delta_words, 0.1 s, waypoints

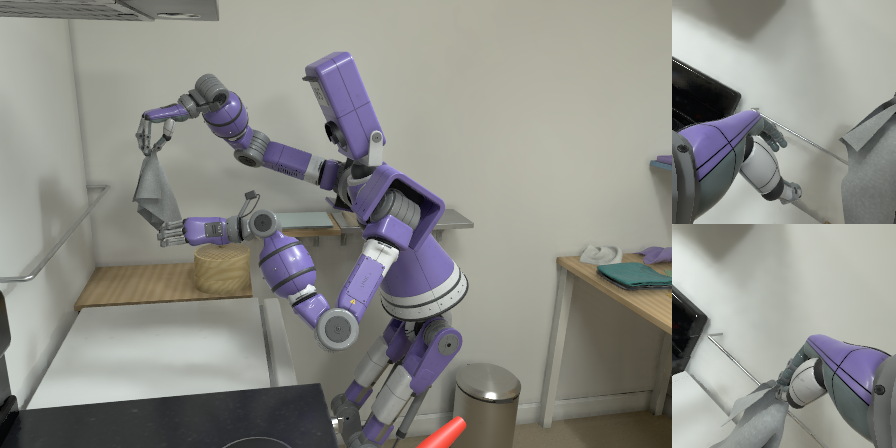R -462 237 1376, -33 93 -16, -83 -37 -41, 0, tips 14 39 124, 20 51 126, 9 51 127, -12 46 119. L -371 414 1257, -76 38 53, 63 25 73, 59, tips 15 -11 124, 21 -84 125, 4 -86 125, -13 -85 122. Base. Camera 724, 1 29 96, 100 -2 0

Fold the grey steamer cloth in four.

R right 0t505532484i499480490m496488493r500500500 L left 2 up 10 away 11 tipaway 2 ccw 4 tipleft 1 close 6t500500500i500502500m500502500r500503500 B499500500
